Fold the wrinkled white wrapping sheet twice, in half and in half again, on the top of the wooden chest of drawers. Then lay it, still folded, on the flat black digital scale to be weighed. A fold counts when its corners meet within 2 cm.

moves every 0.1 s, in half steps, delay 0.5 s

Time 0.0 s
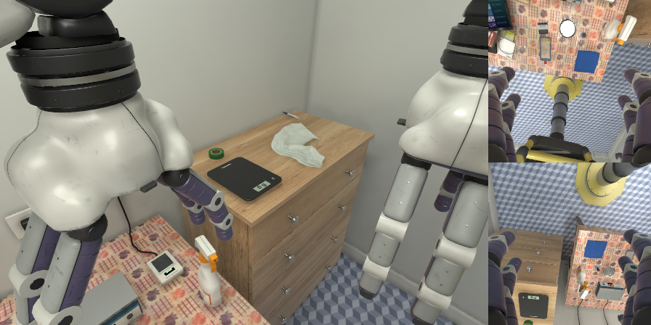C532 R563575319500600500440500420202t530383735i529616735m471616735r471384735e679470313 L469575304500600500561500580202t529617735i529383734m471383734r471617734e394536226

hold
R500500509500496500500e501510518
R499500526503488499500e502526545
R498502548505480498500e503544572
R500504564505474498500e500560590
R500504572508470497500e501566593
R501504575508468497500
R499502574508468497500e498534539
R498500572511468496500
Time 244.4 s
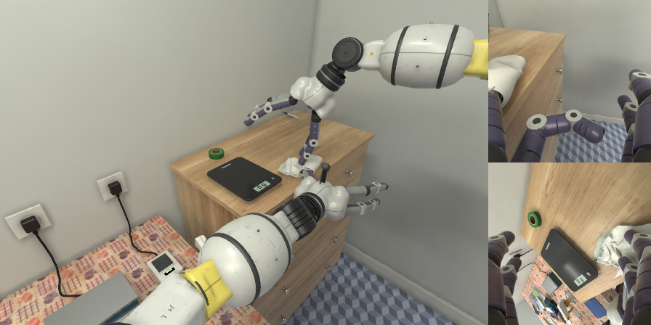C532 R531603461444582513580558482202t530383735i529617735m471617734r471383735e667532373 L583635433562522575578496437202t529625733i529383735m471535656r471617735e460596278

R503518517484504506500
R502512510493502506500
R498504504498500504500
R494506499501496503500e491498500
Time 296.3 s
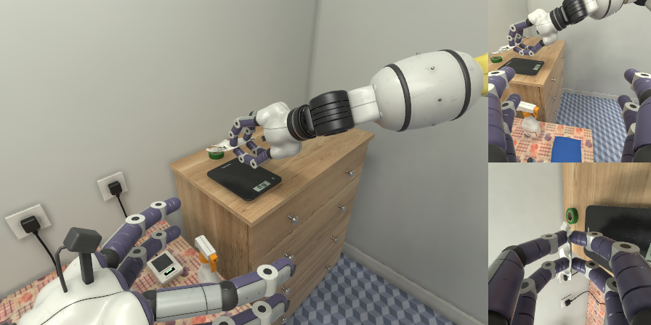C532 R500599439441553561537585462000t530488733i529512731m471513731r471488732e663525371 L489582320563524573577493436202t529617735i529383734m471384734r471617735e366568163

R507522494493500492500
R506522496493500492500
R506522496491500491500
R506522496490502489500
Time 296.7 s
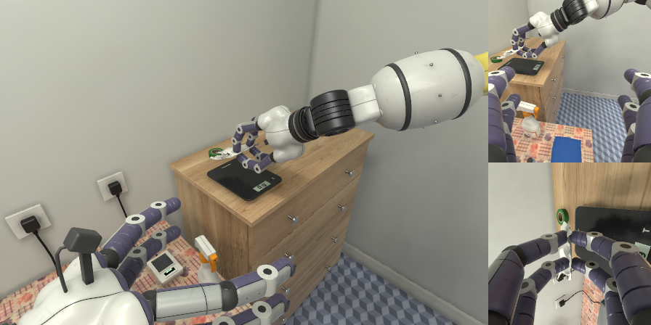C532 R503603438443558558540581458000t530488733i529512731m471513731r471488732e663524370 L489582320563524573577493436202t529617735i529383734m471384734r471617735e366568163

R504522495490502489500
R502518495490500489500
R503514499489500491500
R503512499489500491500
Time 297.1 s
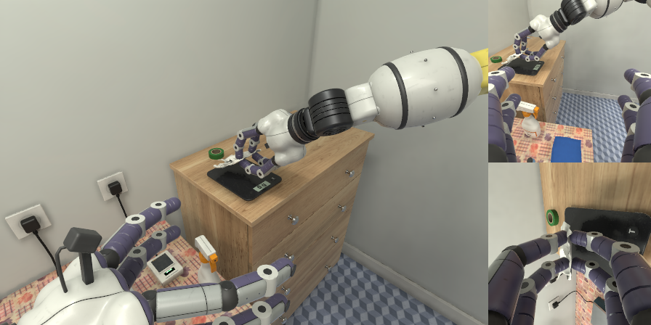C532 R504608436447564555545577454000t530488732i529512731m471513731r471488732e661522370 L489582320563524573577493436202t529617735i529383734m471384734r471617735e366568163

R503512497492500490500
R502508496492500490500
R501506498491500491500
R500504500493500492500
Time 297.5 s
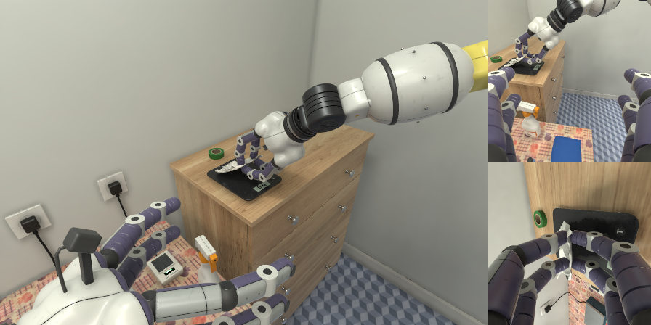C532 R505613435452572550550569448000t530488732i529512731m471513731r471488732e657520370 L489582320563524573577493436202t529617735i529383734m471384734r471617735e366568163

R500504500494500495500
Ri500492497
hold
hold
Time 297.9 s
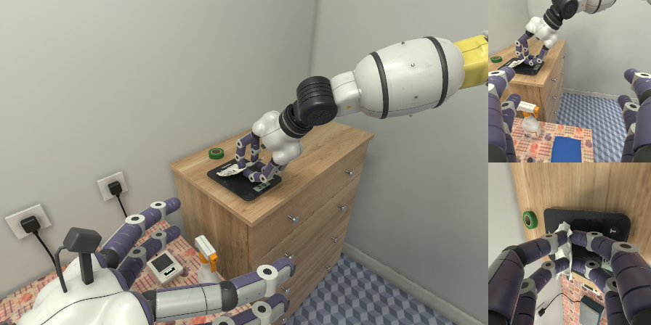C532 R506616435457579544555561443000t530488732i529512731m471513731r471488732e653519370 L489582320563524573577493436202t529617735i529383734m471384734r471617735e366568163

Rt500505498i500494498m500494498r500509497
Rt500497500i500503501m500502501r500499500
Rt500488502i500512503m500511503r500488502
Rt500485502i500515503m500515503r500484502
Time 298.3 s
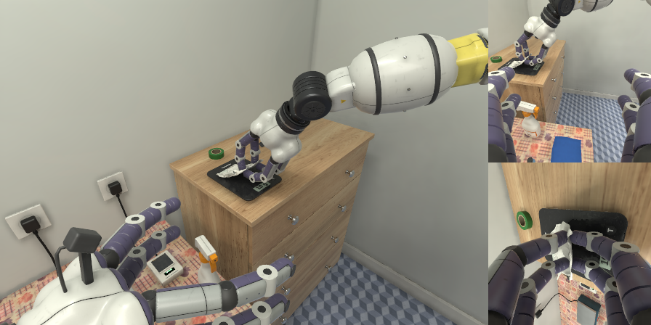C532 R506617434460582541557557441000t530488732i529512731m471513731r471488732e651519370 L489582320563524573577493436202t529617735i529383734m471384734r471617735e366568163

Rt500488502i500513503
hold
hold
hold
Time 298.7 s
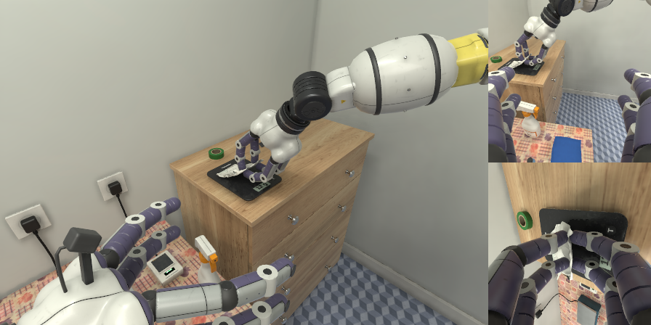C532 R506616434460582541557558441001t530486733i529513731m471514731r471487732e651519370 L489582320563524573577493436202t529617735i529383734m471384734r471617735e366568163

R501500498
R504498495
R508498493
R511498490
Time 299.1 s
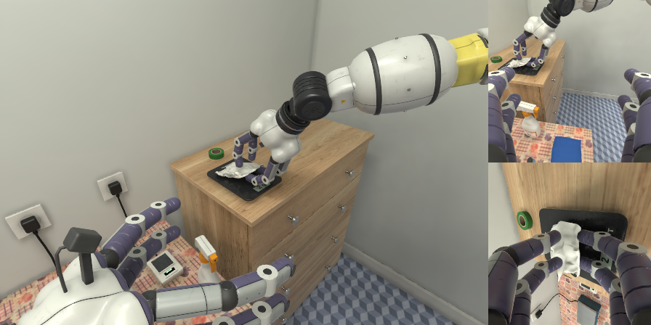C532 R506616434460582541557558441030t530472735i529527735m471528734r471472734e651519370 L489582320563524573577493436202t529617735i529383734m471384734r471617735e366568163

R512498488
R513498486
R509500489
R504502495499500497500
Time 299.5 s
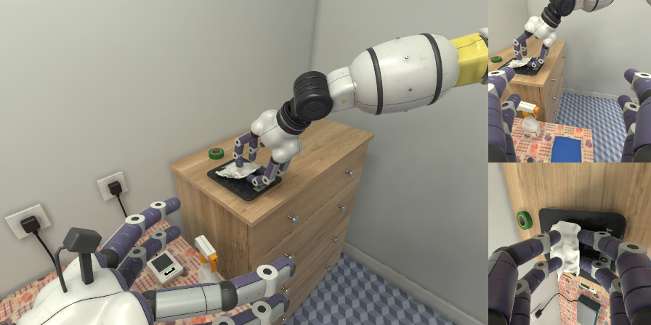C532 R507616434460582541557558441030t530472735i529528735m471528734r471472734e651519370 L489582320563524573577493436202t529617735i529383734m471384734r471617735e366568163

hold
hold
hold
hold
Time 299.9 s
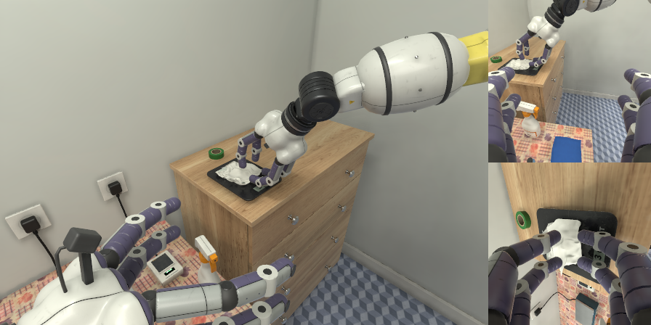C532 R510616431460582541556558441030t530472735i529528735m471528734r471472734e654518369 L489582320563524573577493436202t529617735i529383734m471384734r471617735e366568163

R505478494
R513456486502500501500
R518442484e533484486
R519448487501500503500
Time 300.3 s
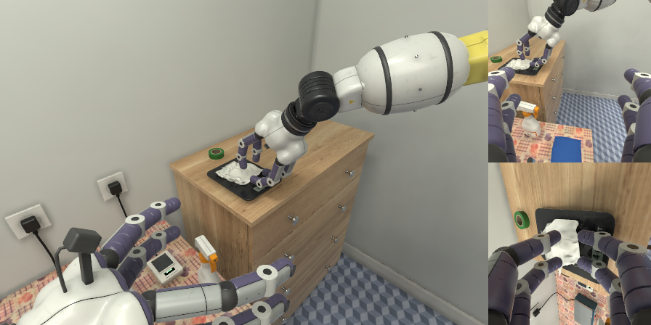C532 R510616431460582541557557441030t530472735i529528735m471528734r471472734e654518369 L489582320563524573577493436202t529617735i529383734m471384734r471617735e366568163

R518452489501500503500
R519454487502500501500
R513466491502500501500
hold
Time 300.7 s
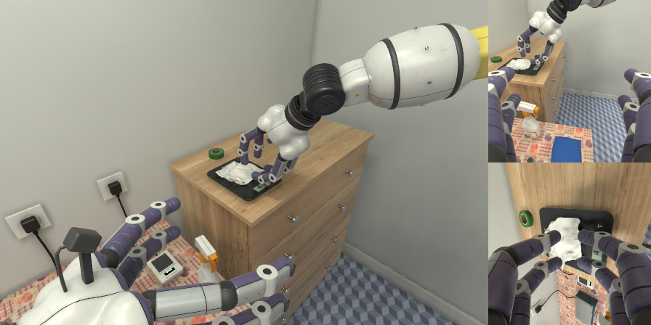C532 R512609429460581542557558442030t530472735i529528735m471528734r471472734e657516367 L489582320564524573576493436202t529617735i529383734m471384734r471617735e366568163

hold
hold
hold
R501498498
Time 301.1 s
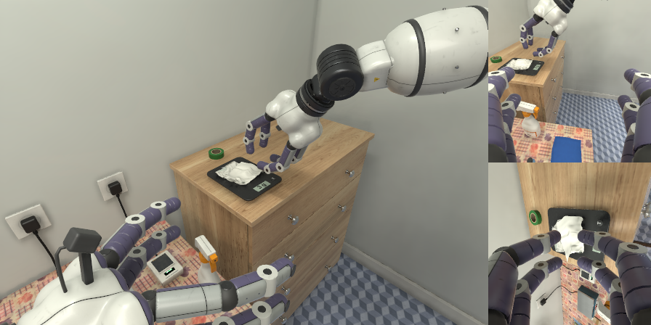C532 R516599426458580544555560443030t530472735i529528735m471528734r471472734e664513364 L489582320564524573577493436202t529617735i529383734m471384734r471617735e366568163

R501500498
R501498498
hold
hold
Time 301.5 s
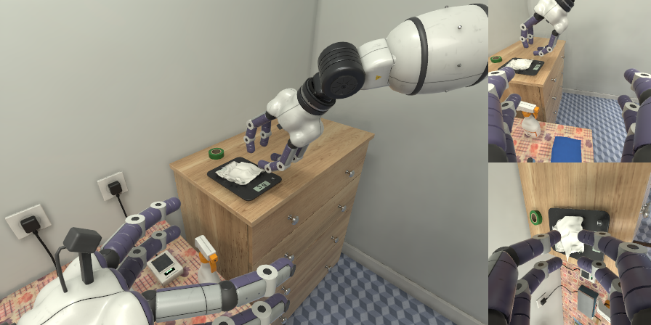C532 R516598426458580543555560443030t530472735i529528735m471528734r471472734e665512364 L489582320563524573577493436202t529617735i529383734m471384734r471617735e366568163

hold
R508488493t500494500i500506500m500505500r500494500
R517472486502500501500t500482500i500518500m500517500r500483500
R531456479503500503500t500472499i500529499m500529500r500472500e544496485
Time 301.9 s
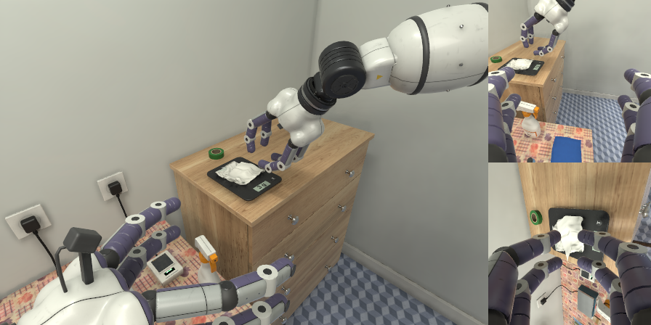C532 R516598426458580543555560443030t530472735i529528735m471528734r471472734e665512364 L489582320563524573577493436202t529617735i529383734m471384734r471617735e366568163

R541448473503500503500t500466499i500536499m500536500r500465500
R546448471503500503500t500464500i500538500m500538500r500462500
R547450469t500467500i500538500m500539500r500461500e560500479
R551458466502500501500t500464500i500538500m500538500r500461500
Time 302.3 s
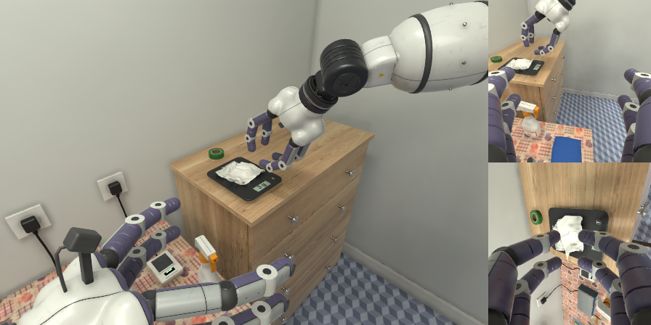C532 R517596425458580544555560443036t530469735i529531735m471530734r471469734e666511363 L489582320563524573577493436202t529617735i529383734m471384734r471617735e366568163

R554466468t500462499i500537499m500534500r500465500
R556470464500500500500t500474500i500526499m500522500
R559470463500500500500m500514499r500486499e563518478
R563472463500500500500
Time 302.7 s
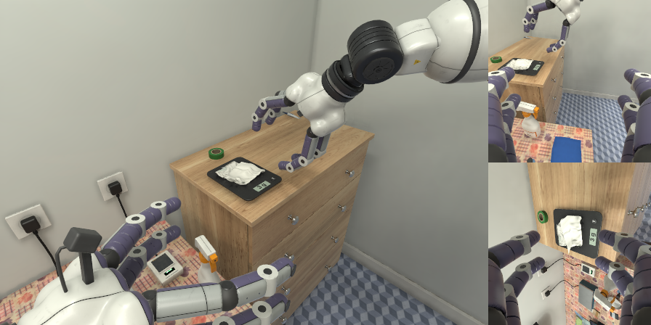C532 R526585419455577546553564445121t530426735i529573735m471572735r471428735e677510358 L489582320563524573577493436202t529617735i529383734m471384734r471617735e366568163

R562478465500500500500t500499500
R550484472
R536492479
R518498489
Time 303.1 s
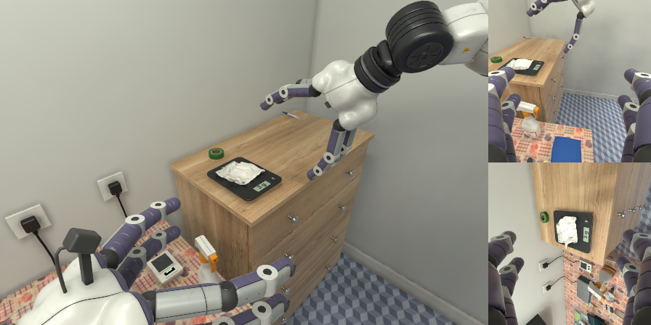C532 R538577411454575548552566446202t530384735i529616734m471613735r471387735e691511353 L489582320563524573577493436202t529617735i529383734m471384734r471617735e366568163

hold
hold
hold
hold
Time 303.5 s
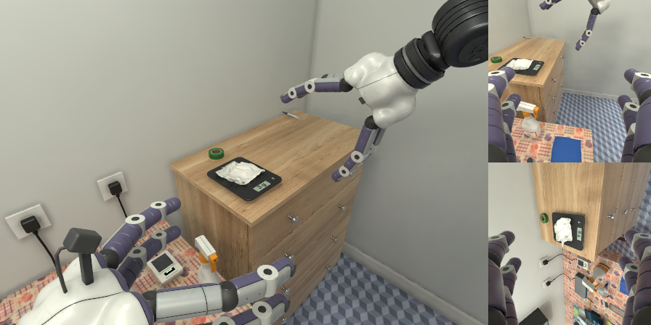C532 R550572404453573549551568447202t530383735i529617734m471617734r471383734e706517348 L489582320563524574577493436202t529617735i529383734m471384734r471617735e366568163

hold
hold
R501502503
hold
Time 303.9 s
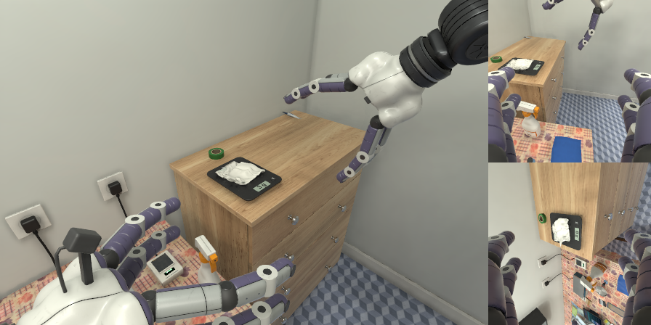C532 R552572403454574548552567447202t530383735i529617734m471617734r471383734e708518347 L489582320563524573577493436202t529617735i529383734m471384734r471617735e366568163

hold
hold
hold
hold
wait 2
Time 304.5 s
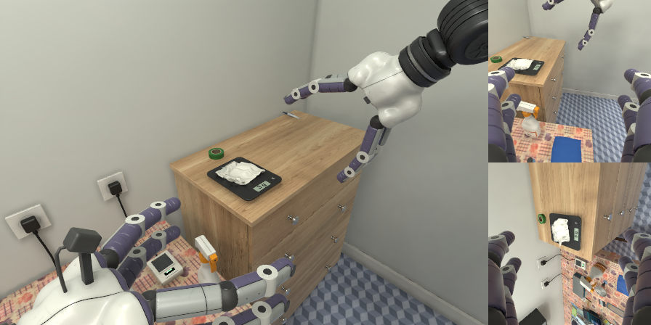C532 R552572403454575548552567446202t530383735i529617734m471617734r471383734e707518347 L489582320563524573577493436202t529617735i529383734m471384734r471617735e366568163

hold
hold
hold
hold
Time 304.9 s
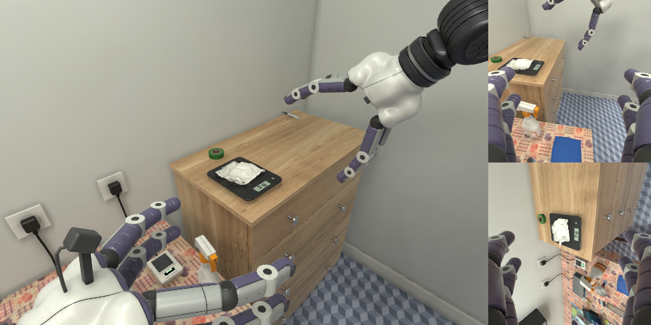C532 R552572403454575548552567446202t530383735i529617734m471617734r471383734e707518347 L489582320563524573577493436202t529617735i529383734m471384734r471617735e366568163

hold
hold
hold
hold
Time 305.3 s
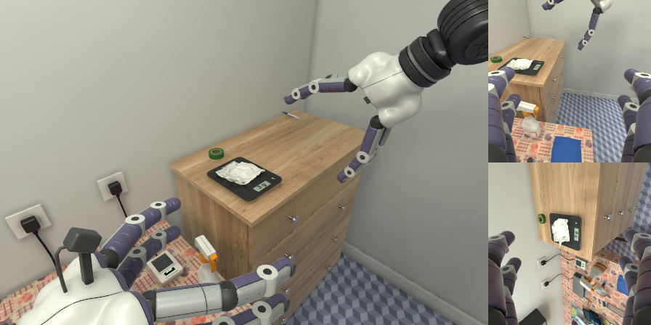C532 R552572403454575548552567446202t530383735i529617734m471617734r471383734e707518347 L489582320563524573577493436202t529617735i529383734m471384734r471617735e366568163

done
